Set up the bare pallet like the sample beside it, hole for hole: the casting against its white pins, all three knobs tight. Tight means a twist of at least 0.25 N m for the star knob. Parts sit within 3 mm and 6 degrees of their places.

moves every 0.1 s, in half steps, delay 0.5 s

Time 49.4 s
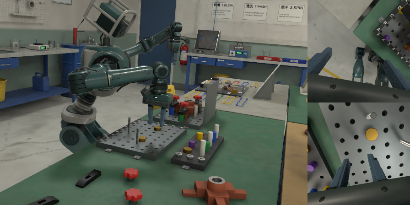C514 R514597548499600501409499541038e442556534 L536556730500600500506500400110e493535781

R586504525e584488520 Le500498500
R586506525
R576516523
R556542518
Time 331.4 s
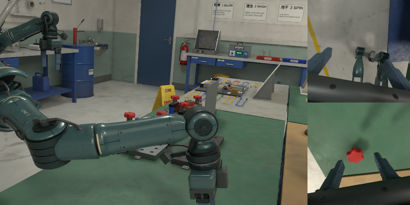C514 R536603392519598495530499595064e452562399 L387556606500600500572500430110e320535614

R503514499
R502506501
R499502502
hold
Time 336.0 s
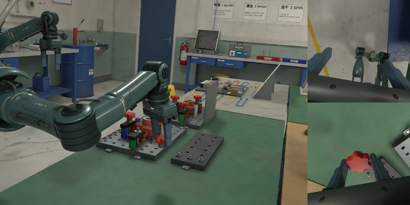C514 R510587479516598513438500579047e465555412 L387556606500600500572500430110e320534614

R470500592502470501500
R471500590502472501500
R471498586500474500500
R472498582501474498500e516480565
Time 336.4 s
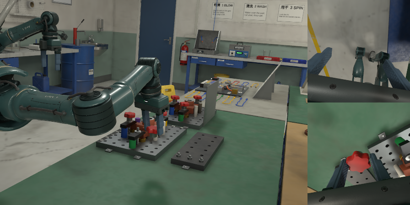C514 R504586499513598516423500564047e472549424 L387556606500600500572500430110e320534614

R476500569501478498500
R481502553502484501500
R488508534502488501500
R495514520
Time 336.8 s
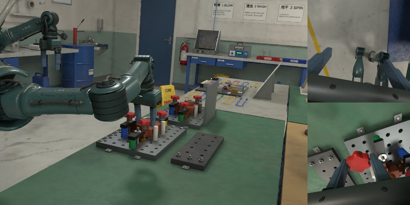C514 R497586519509598519411500545047e477546438 L387556606500600500572500430110e320534614

R498520510500498500500
R499520502
R500512500
hold
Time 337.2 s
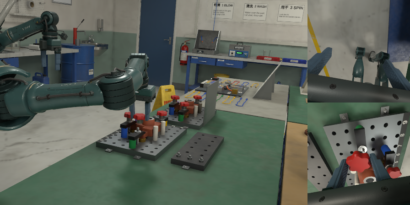C514 R492587532506598520405500532047e479543448 L387556606500600500572500430110e320534614

R500500500
hold
hold
R498504499
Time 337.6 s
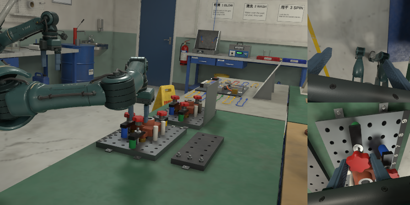C514 R492591534506598520405500530047e479545449 L387556606500600500572500430110e320534614

R496506498
R498506499
R500506500
R501506498
R501506498
R500508500
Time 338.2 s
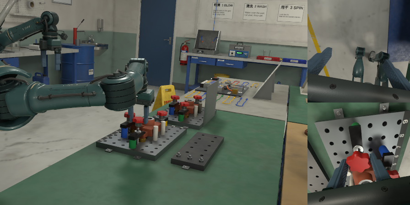C514 R492591534506598520405500530047e479545449 L387556606500600500572500430110e320534614

R497510501
R498510499
R498508499
R498506499
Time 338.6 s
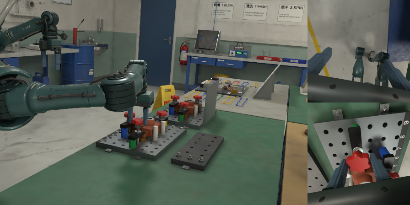C514 R492593534506598520405500530047e479546449 L387556606500600500572500430110e320534614

hold
hold
hold
hold
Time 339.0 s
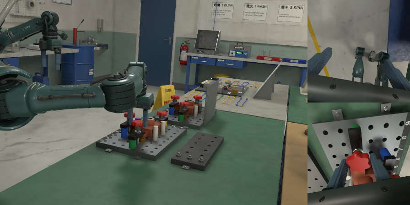C514 R492595534506598521405500530047e480546449 L387556606500600500572500430110e320534614

R498504499500510500500
R498504499500524500500
R498504499500532500500
R500504500500534500500
R500504500500534500500
R500504500500530500500
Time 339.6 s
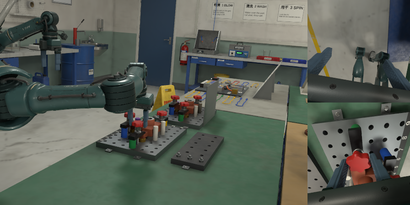C514 R492595534507598520405500533047e480546449 L387556606500600500572500430110e320534614

R500504500500518500500
hold
hold
R499504502500500500517
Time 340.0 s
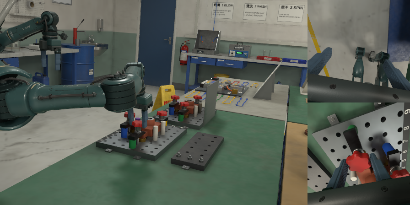C514 R492595534512598518416500554047e480546450 L387556606500600500572500430110e320534614

hold
hold
R500500500
R500500500499500502500
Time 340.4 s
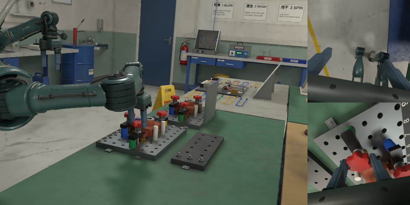C514 R492595534513598517420500561047e480546450 L387556606500600500572500430110e320534614

R501500498489500508500e499488515
R499498497482500514500
R499496497479500517500
R499498497479496517500
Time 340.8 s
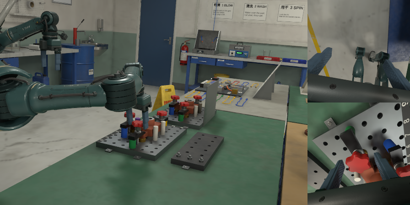C514 R492595534513598517420500561064e480546450 L387556606500600500572500430110e320534614

R501500498487476509500
R500500500495452502500
R500500500498426499500
R499500502500406500500
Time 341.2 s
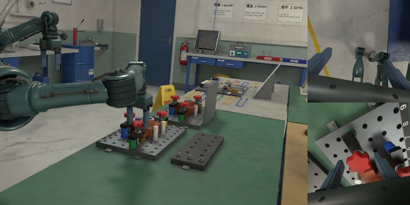C514 R492595534504600507420499561064e480544456 L387556606500600500572500430110e320534614

R499500502500396500500
R500500500500394500500e501500498
R500500500500394500500e499498497
R500500500500394500500
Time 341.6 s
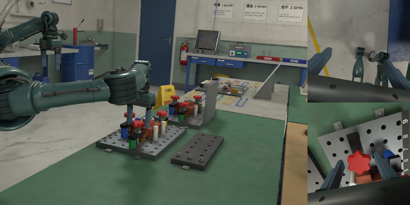C514 R492595533500600500405500531064e480544460 L387556606500600500572500430110e320534614

R500500500500394500500
R500498500500396500500
R501500498500396500500
R500500500500394500500
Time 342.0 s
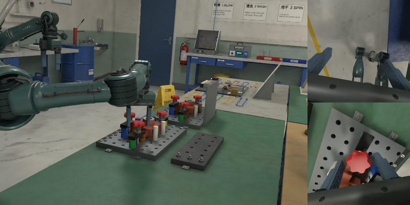C514 R492595533500600500411500455064e480544460 L387556606500600500572500430110e320534614

R500502500500394500500e500500500
R500500500500394500500e500498500
R500498500500394500500
R500500500500398500500
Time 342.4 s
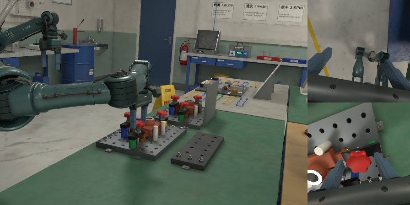C514 R492595534500600500469500405064e480546460 L387556606500600500572500430110e320534614

R500500500500420500500
R500500500500444500500
R500500500500470500500
hold
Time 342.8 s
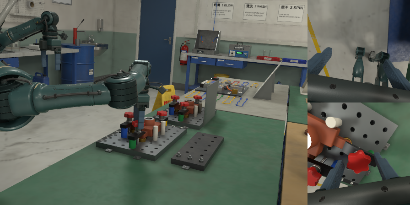C514 R492595534500600500546500411064e480547460 L387556606500600500572500430110e320534614

hold
R500500500500502500460
R500500500500500500460
R500500500500500500460
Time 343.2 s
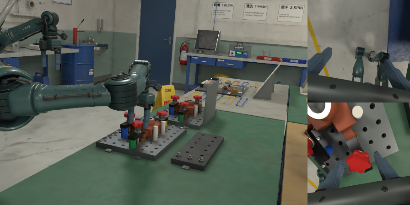C514 R492595534500600500580500440064e480548460 L387556606500600500572500430110e320534614

R500500500500500500460
R500500500500500500490
R500500500500500500490
R500500500500500500490
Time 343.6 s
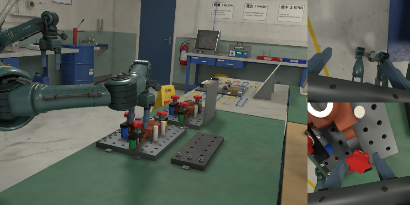C514 R492595534500600500580500440050e480548460 L387556606500600500572500430110e320534614

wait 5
R500502500500524500500
R500502500500550500500
R498502499500578500500e500492500
R498502499500598500500e499490502
R498502499499606502500e499494502
R500502500499608502500e499496502
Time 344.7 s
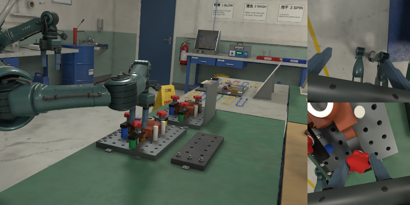C514 R492595534500600500579500438047e481548460 L387556606500600500572500430110e320534614

R500502500500608500500
R500502500500608500500
R500500500500608500500
R500500500500608500500
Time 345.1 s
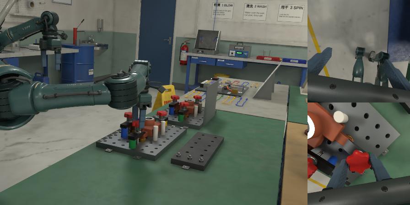C514 R492595534500600500528500404047e480546460 L387556606500600500572500430110e320534614

R500500500500608500500e498492499
R500500500500610500500e498490499
R500500500500610500500e499494497
R500500500500608500500e499496497
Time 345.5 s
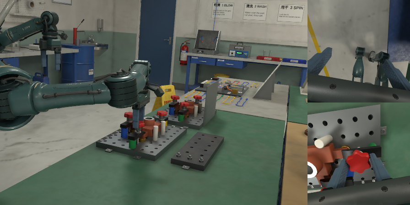C514 R492595534500600500450500413047e480546460 L387556606500600500572500430110e320534614

R500500500500608500500e498496499
R500500500500608500500e498494499
R500500500500608500500
R500500500500610500500
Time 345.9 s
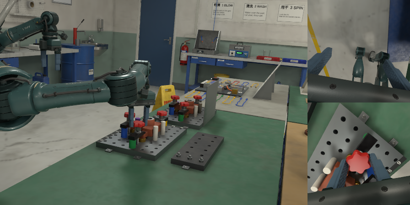C514 R492595533500600500403500476047e480544460 L387556606500600500572500430110e320534614

R498500499500610500500
R498500499500608500500
R500500500500608500500
R500500500500608500500e498488499
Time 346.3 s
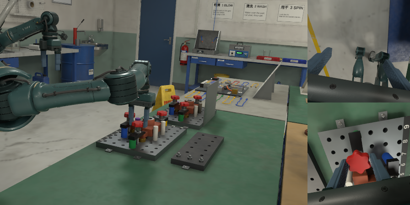C514 R492595534500600500415500553047e480543460 L387556606500600500572500430110e320534614

R500500500500608500500
R500500500500610500500
R500500500500610500500
R500500500500604500500
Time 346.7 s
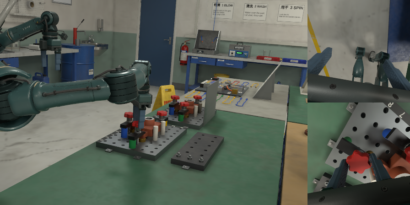C514 R491595534500600500480500598047e480543460 L387556606500600500572500430110e320534614

R500500500500582500500
R500500500500556500500
R500500500500530500500
hold
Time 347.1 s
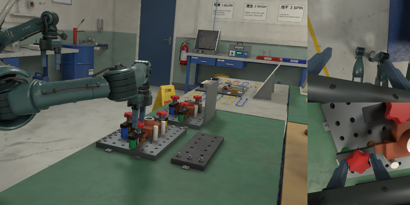C514 R492595534500600500558500582047e479541460 L387556606500600500572500430110e320534614

hold
R500500500500500500515
hold
hold
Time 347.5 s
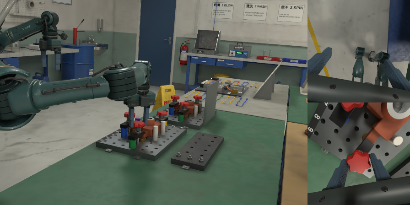C514 R492595534500600500591500541047e479541459 L387556606500600500572500430110e320534614

hold
R500500500500498500500
R500500500500488500500
R500500500500474500500
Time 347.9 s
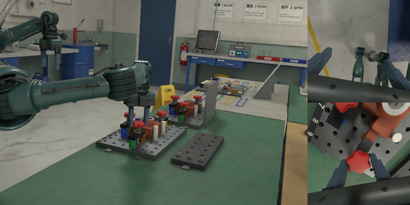C514 R492595534500600500592500539057e479541459 L387556606500600500572500430110e320534614

R500500500500450500500e499496502
R500502500500426500500
R499502502500410500500
R500500500500402500500
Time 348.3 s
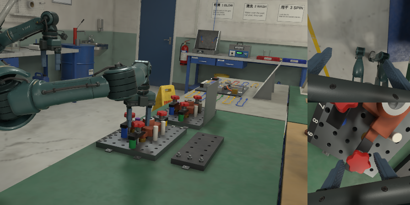C514 R492595534500600500592500540062e479541460 L387556606500600500572500430110e320534614

R501500498500398500500
R500500500501396498500
R500500500501396498500e501500498
R498500499500396500500e500498500
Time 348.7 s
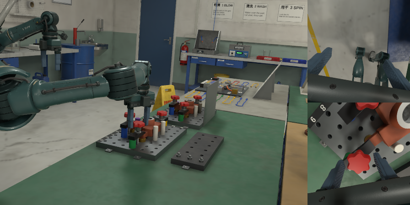C514 R491595534500600500566500575062e479541460 L387556606500600500572500430110e320534614

R500500500500396500500
R500500500500396500500
R500500500500398500500
R500500500500398500500
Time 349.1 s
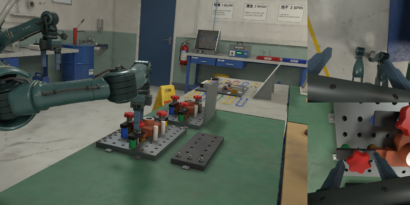C514 R491595534501600501496500600062e480542459 L387556606500600500572500430110e320534614

R500500500500396500500
R501500498500396500500e500500500
R500500500500396500500
R500500500500396500500
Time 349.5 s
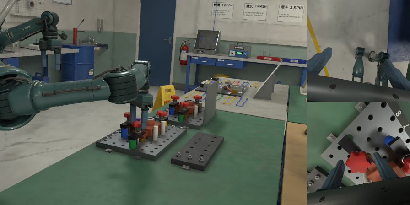C514 R491595534500600501427500569062e480544460 L387556606500600500572500430110e320534614

R500500500500396500500
R500500500500396500500
R500500500500396500500
R502500501500398500500e500500500
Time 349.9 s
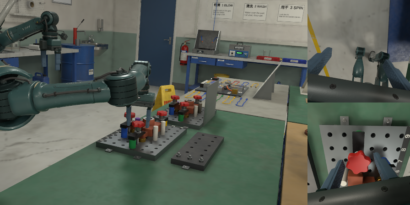C514 R492595533500600500400500498062e480544459 L387556606500600500572500430110e320534614

R502500501500398500500e500498500
R500500500500396500500
R498502499500396500500
R500500500500396500500
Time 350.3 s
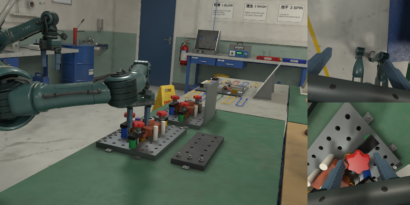C514 R492595533500600500430500429062e480546460 L387556606500600500572500430110e320534614

R500500500500396500500
R500500500500400500500e499498502
R500500500500420500500
R499498502500446500500
